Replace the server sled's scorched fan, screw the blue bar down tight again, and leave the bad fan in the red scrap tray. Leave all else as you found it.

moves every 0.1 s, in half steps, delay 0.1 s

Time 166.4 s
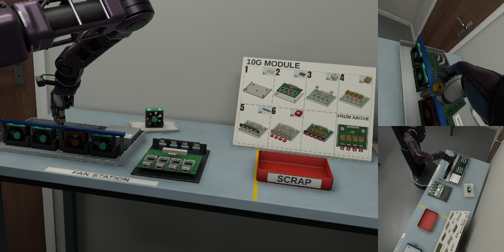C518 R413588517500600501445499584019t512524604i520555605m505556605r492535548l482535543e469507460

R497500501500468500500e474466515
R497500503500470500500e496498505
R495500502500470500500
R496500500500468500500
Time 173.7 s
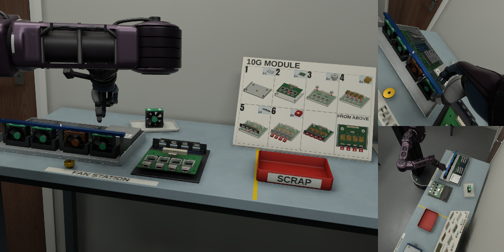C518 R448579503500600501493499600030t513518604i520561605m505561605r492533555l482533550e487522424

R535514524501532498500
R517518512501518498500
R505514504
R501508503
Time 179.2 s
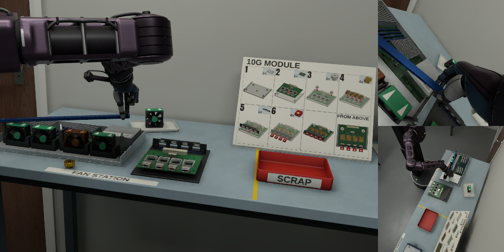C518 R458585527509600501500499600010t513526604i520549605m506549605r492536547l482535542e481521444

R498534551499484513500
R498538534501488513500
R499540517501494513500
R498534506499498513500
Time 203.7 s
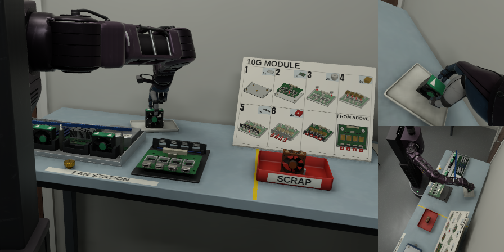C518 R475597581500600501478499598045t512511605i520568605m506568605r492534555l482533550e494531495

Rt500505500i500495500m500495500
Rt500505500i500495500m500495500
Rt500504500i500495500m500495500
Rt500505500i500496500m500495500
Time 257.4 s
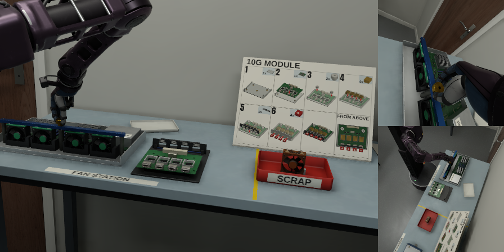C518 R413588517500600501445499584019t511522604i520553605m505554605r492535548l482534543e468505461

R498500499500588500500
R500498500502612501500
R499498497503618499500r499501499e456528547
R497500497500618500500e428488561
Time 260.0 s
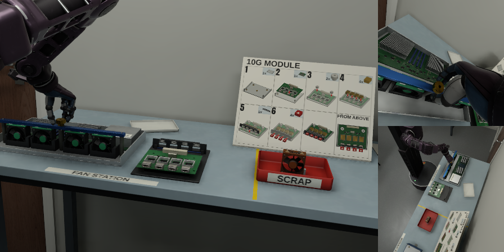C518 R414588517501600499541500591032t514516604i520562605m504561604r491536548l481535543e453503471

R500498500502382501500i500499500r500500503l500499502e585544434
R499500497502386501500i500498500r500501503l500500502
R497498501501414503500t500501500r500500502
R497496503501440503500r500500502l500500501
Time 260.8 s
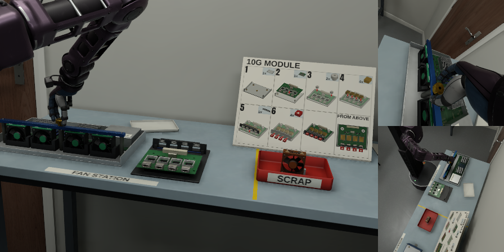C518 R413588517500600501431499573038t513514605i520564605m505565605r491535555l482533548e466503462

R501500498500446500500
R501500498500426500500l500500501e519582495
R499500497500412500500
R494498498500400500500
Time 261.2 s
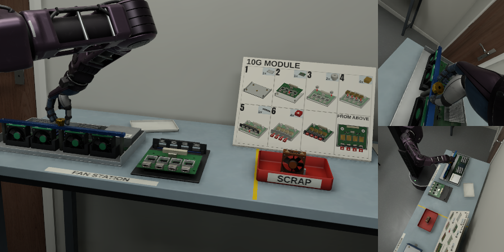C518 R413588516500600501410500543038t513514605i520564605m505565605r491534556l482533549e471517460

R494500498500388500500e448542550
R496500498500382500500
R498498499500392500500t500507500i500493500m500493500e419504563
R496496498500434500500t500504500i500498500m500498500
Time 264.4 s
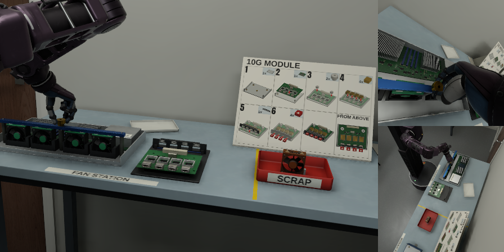C518 R415588517500600499573500569018t514523604i521555605m504554604r491536547l482536543e450508475

R496498498501522498500t500499500i499501500m500501500e455470509
R496498498501460498500t500497500i500503500m500503500
R496498498500412500500t500495500i500505500m500505500
R496498498500386500500t500491500i500509499m501510500r500499504l500498502e586502461
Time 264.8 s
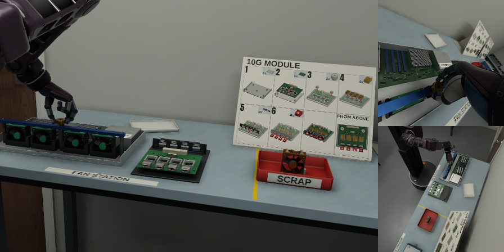C518 R415588517501600500585499552023t514521604i521557606m503556605r492536547l482536543e440501478

R496498498500382500500t499493500r500499503l500499502e616536447
R498500499500380500500i499504500m501505500r500498506l500499503e629562433
R500500500500380500500t499499500r500499503l500499502e619568425
R501498498502380501500l501498503e585546434
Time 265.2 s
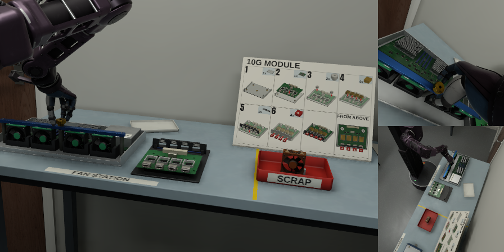C518 R414588517501600500522500598039t513514604i520566605m504565605r492535550l482534545e460506468

R499498497502386501500i500499500r500500502l501499503
R497498501501414503500l501499502
R497496503501444503500
R497496501502460501500r500500502l500500501e473458512
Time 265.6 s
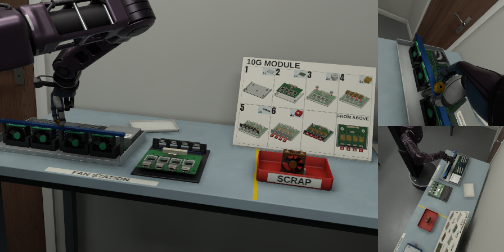C518 R413589516501600500449500586039t512514604i520565605m505565605r492534554l482533548e469508460

R500498500502464501500e483476508
R501498503500466500500
R499500502500464500500l500500501
R499500497500452500500
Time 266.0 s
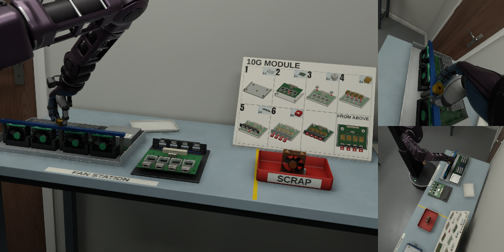C518 R413588517500600501428499570039t512514604i520565605m505565605r492534555l482533549e467504461

R499500497501434498500
R499498497500418500500e500572511
R496498498500402500500
R496498498500390500500
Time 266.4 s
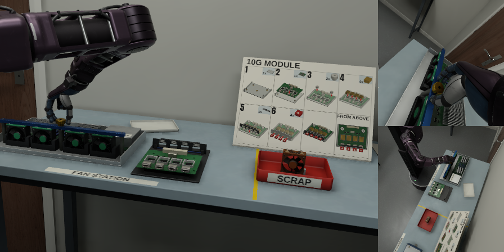C518 R413588516500600500406500533039t512514604i520565605m505565605r492534556l482532550e471519460

R496500498500384500500e434532557
R497500497499386502500t500503500i500496500m501497500e418508565
R496500498500418500500t500512500i500488500m501489500
R496500498i500489500
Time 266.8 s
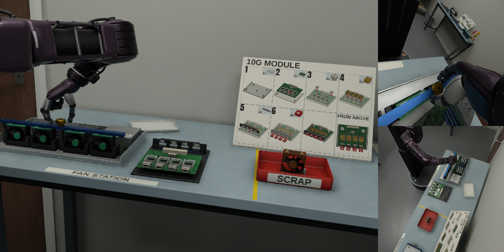C518 R413588515498600500409498458038t512514604i520564605m505565605r492534556l482532550e459526471

Rt500505500i500498500m500499500
R500498496501502498500t501513496i499497498m499498498r500500498l500501498
Rt503523492i498493497m499494497l501500498
R496498498501506498500t504527489i498489496m499490496r500500497l501500498
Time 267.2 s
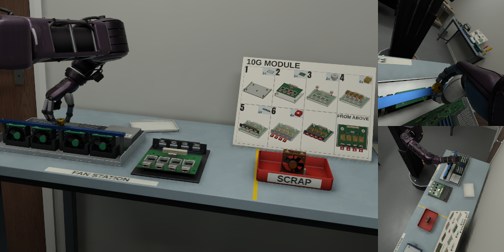C518 R413588515498600500417498444024t512520605i520556605m505558604r492534555l482533550e455526473

R494498498501540498500t504528489i499488496m500490496l501500498e530488480
R494498498501582498500t503527489i499487496m500489496r500500498
R494498498500610500500r500500498l500500498
R496498498500616500500m500490497r500500498l500500498e561460443
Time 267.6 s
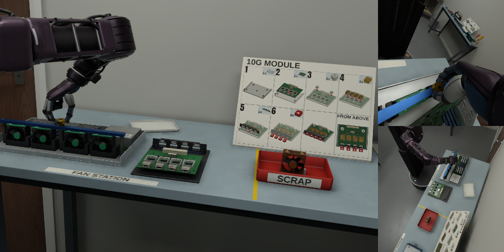C518 R413588516499600500405499469019t513523604i520554604m505555603r492534552l483533547e461524469

R496498500500612500500t503527489r500500498
R496498500502604501500e513416475
R494498499502588501500m499489496r500500498l500501498
R496498500502562501500e463410510
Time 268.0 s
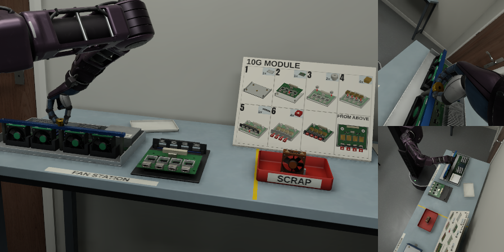C518 R413588516500600501410500544019t512523604i520553604m506555604r492534550l482533545e469513461

R498498499500540500500e470446509
R498498499500530500500t505527489i498489496r500501499l500501499e488476502
R496500498498530499500e506504496
R496500498500532500500
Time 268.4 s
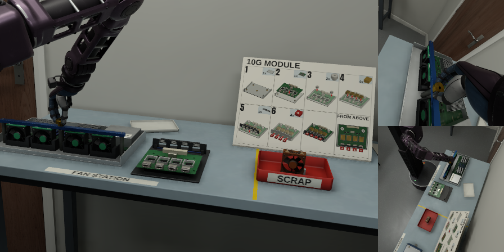C518 R413588517500600501430499572019t511523604i520553604m505556604r492534549l482534543e464500463

R498498499500532500500
R498498499500534500500m500488495r499501499
R496500498499556497500e526558489
R498500499501588498500
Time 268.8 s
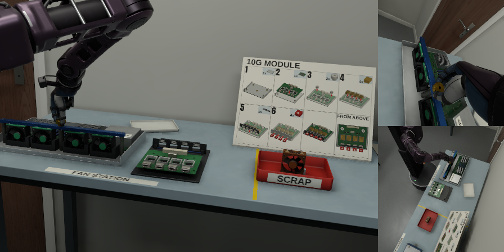C518 R413588517500600501448499585019t511523604i520553604m505556604r492535548l482535543e469507460

R500500500500612500500
R498500499502616501500e454520548
R499500497500618500500e422482565
R499500497499618497500e398448570
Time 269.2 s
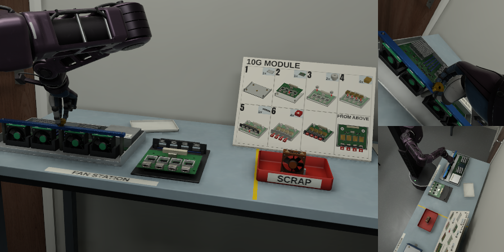C518 R414588517500600501513499599019t512524604i520554604m505556604r491535547l482535543e467517464

R499500497499618497500e379434566
R500500496499618497500e372438554
R500500496499588497500e405458534
R498500495499544497500
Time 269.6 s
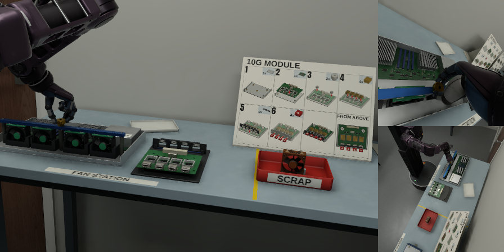C518 R415588517500600501575499566018t512524604i520554604m505556604r491535547l482535543e445506477

hold
hold
Rt503523491i498489496m499489495r500501499e496494500
R498500495498490499500t501511497i499495498m500495498e492486499
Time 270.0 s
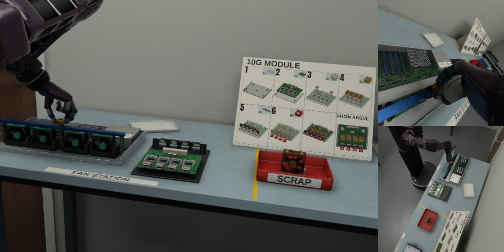C518 R415588517501600501591499542019t513524604i520554605m505556604r491535547l482535543e439504478

R500500496498452499500t500499500i500501500m500501500r500499500e512474488
R499500497498410499500t500497500i500502500m501503500r500499500
R499500497497388501500t499496500i500504500m500504500e591506460
R497500497497382501500t499491500i500508500m500509500r500500502l500499502e623540446
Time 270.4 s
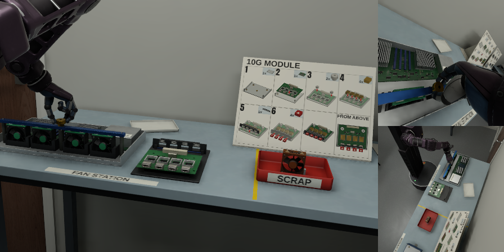C518 R415588517502600500574499567022t514522604i520556605m505557604r491535547l482535543e442500476

R499498497499382502500t499492500i500509500m500509501r500499503l500498505e631564432
R499498497502382501500t499495501i499506501m500505501r500501504l500499504e616566426
R501498498502382501500i499502501m500500501r500499505l500500502e581544437
R498500499502386501500l501500501
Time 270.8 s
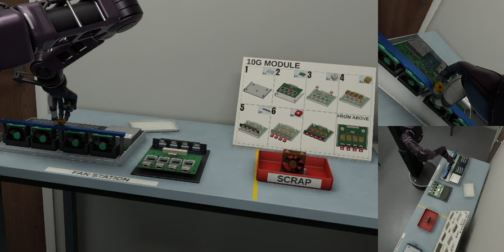C518 R414588517501600500501500600039t513514604i520565605m505567605r491534550l482533547e465510464

R497498501501412503500i500499500l500500501
R497496503501442503500r500500502
R497496501502460501500l500500501e476458509
R500498500502464501500l501500501e484476506
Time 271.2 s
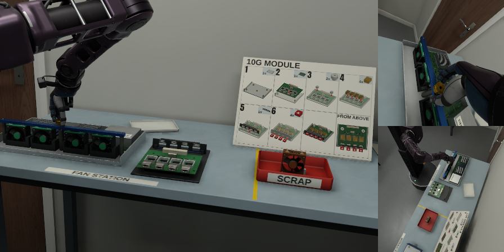C518 R413588517500600500442500582038t512514605i520565606m505565605r491534554l482533548e468506461

R502498501502466501500r500500501l501500501
R500500500500466500500l500500501
R499500497498456499500l500500501
R499500497501436498500
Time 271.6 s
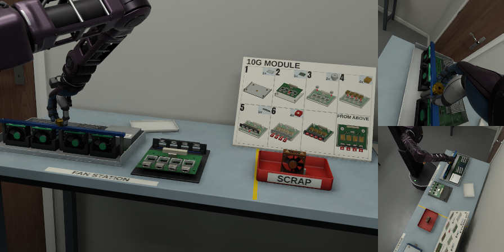C518 R413588517500600501424499565038t512514605i520564605m505565605r491534555l482533549e468507461

R496498498500420500500e503574508
R496500498500404500500
R496500498499390502500e454544546
R496500498499382502500
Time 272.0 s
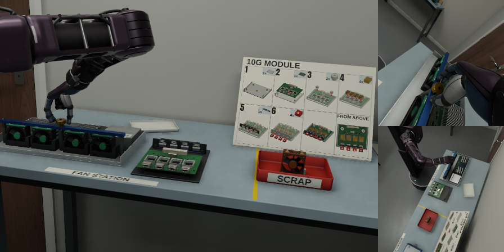C518 R413588516500600500402500519038t512514605i520564605m505565605r491534556l482533550e470522462

R496498498502384501500t500503500i500497500m500497500e421512564
R496498498500414500500t500510500i500491500m500490500
Rt501514497i500493499m500493498r500500499e466490523
Rt500506500i500494500m500495500r501500500
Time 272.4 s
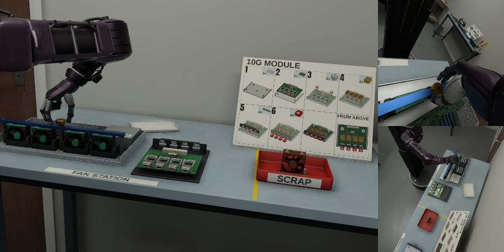C518 R413588515498600500415498447032t512517605i520561606m505562605r491534556l482533550e456526473

R499500497502502496500t500506499i500498500m500498500r501500500
R497500497502504496500t502521494i499491498m500491498r500500499l501500499
R497498497501506498500t505536484i498484494m499484493r499500497l501500498
R497498497501536498500t506541478i498481492m499482491
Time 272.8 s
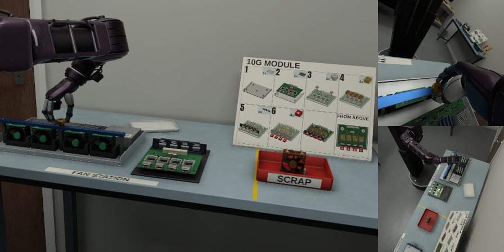C518 R413588515499600500417499445022t512521605i520555605m505555605r492534555l482533549e455526473

R496498498501578498500l500500498e558482462
R497498497501606498500t506541478i497481493m500481491r500500498l500500498
R497498497500616500500t505539479i496482493r500500498e563460444
R495498496502614501500t507535483i495484494m500484493r500500498l500500498
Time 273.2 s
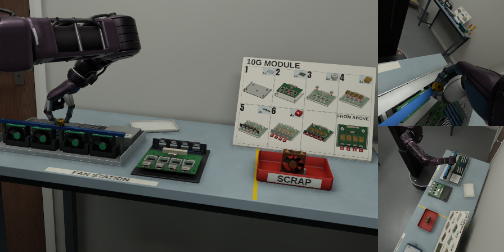C518 R413589516500600500401500485017t511524604i522553604m505554604r491534552l482533547e464523467

R494498498502604501500t509529488i495488496m497486494r500500498e519426471
R494498498502590501500t510522493i495493498m497490496r500500498l500501498
R496498498502566501500t510516495i497495498m499493497r500501498
R498498499500544500500t508512497i498496499m500495498r500501498l500501498e465434511
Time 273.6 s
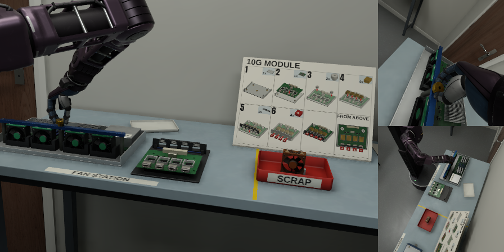C518 R413588517500600501417500555018t509523604i521553605m505555605r492533550l482534545e468509461

R497498497500534500500t506510498i499497499m500496499e486472503
R496500494499530502500t504514496i499495498m500494498r500501499l500501499
R495500496499530502500t504523492i498490496m500490496
R497498497500532500500t505532486i498485494m500485493r500501500
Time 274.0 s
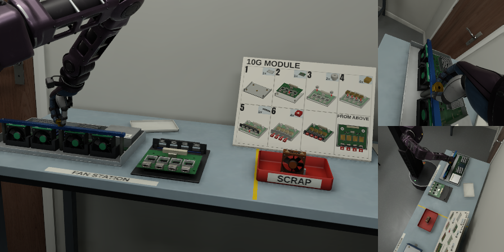C518 R413588517500600501434499575020t513522604i520554605m504555605r492534548l482535543e464501462

R497498497500532500500t506538481i497482493m500481491r500501500
R495500496500552500500t506539479i497480492m500480490r500501499e527560488
R495500496501584498500
R497498497503610499500t505537480i499481492m499481490
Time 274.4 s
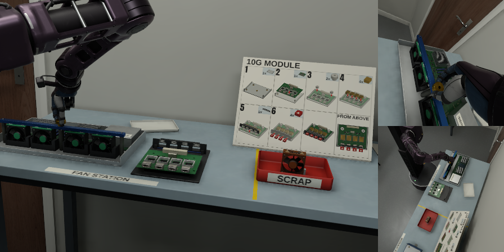C518 R413589517500600500455500589018t514524604i518554605m505555605r492536548l482535543e470510460

R498498499503618499500t502533483i500480492m503483491e456526547
R496500498502620501500t499531486i499481493m503485493e430488562
R494500498500618500500t498528488i497485495m500486494e400454571
R494500498501616498500t498524490i497488496m499488495e383436565
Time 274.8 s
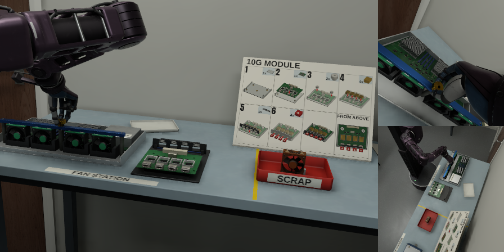C518 R414588517500600500532500595018t516524604i521554605m505555605r492536547l482535543e463516467

R497500497499618497500t499519493i499490497m500490496e374436555
R499498497501590498500t500509498i499495499m500494499e398450535
R500498496501544498500t502500500i499500500m500499500
R500498496501482498500t503498500i499502500m500501500e484472497
